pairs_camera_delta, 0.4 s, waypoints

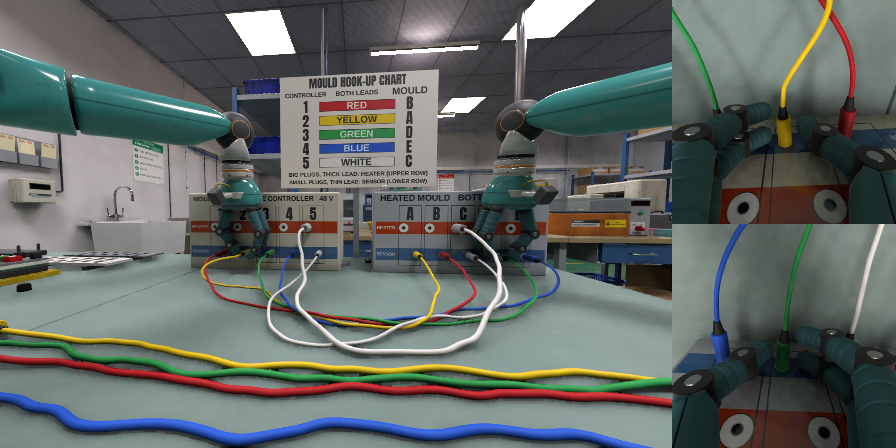R 319 58 428, 1 98 18, -100 2 -2, 19, tips 0 -19 145, 12 18 146, -12 17 146. L -193 55 472, 1 98 18, -98 -2 19, 20, tips 0 19 145, 12 -18 146, -12 -18 146. Base. Camera 126, 0 -100 -5

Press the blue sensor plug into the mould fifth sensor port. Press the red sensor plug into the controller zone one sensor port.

R: position x=+5 y=-20 z=-5 grip=-1 thumb thumb_x=+0 thumb_y=+0 thumb_z=+0 index index_x=+0 index_y=+0 index_z=+0 middle middle_x=+0 middle_y=+1 middle_z=+0 | L: position x=-5 y=-21 z=-4 grip=-1 thumb thumb_x=+0 thumb_y=+0 thumb_z=+0 index index_x=+0 index_y=+0 index_z=+0 middle middle_x=+0 middle_y=+0 middle_z=+0 | base forward=+0 left=+0 turn_left=+0.0
